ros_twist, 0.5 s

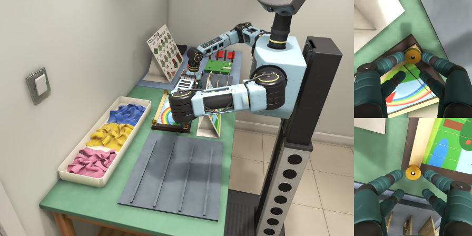R 418 -339 57, 3 -8 -100, 94 33 0, 31, tips 19 -23 131, 19 24 131, -19 23 131, -19 -23 131. L 397 -16 52, 7 -4 -100, 50 87 0, 23, tips 19 20 131, 19 -20 131, -19 -20 131, -19 19 131. Base. Camera 181 1044 798, 19 -81 -56, -97 -24 2

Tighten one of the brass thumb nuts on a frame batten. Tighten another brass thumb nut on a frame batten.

right_twist: {linear: {x: -0.005, y: -0.001, z: -0.006}, angular: {x: 0.00, y: 0.00, z: -0.21}}
right_gripper: {position: 0.020}
right_thumb: {thumb_x: 0.000, thumb_y: 0.010, thumb_z: 0.000}
right_index: {index_x: 0.000, index_y: -0.012, index_z: 0.000}
right_middle: {middle_x: 0.000, middle_y: -0.008, middle_z: 0.000}
right_ring: {ring_x: 0.000, ring_y: 0.008, ring_z: 0.000}
left_twist: {linear: {x: -0.023, y: -0.018, z: 0.000}, angular: {x: 0.01, y: 0.00, z: -1.64}}
left_gripper: {position: 0.003}
left_thumb: {thumb_x: 0.000, thumb_y: -0.030, thumb_z: -0.010}
left_index: {index_x: 0.000, index_y: 0.043, index_z: -0.018}
left_middle: {middle_x: 0.000, middle_y: 0.042, middle_z: -0.017}
left_ring: {ring_x: 0.000, ring_y: -0.042, ring_z: -0.018}
cmd_vel: {linear: {x: 0.000, y: 0.000}, angular: {z: 0.000}}
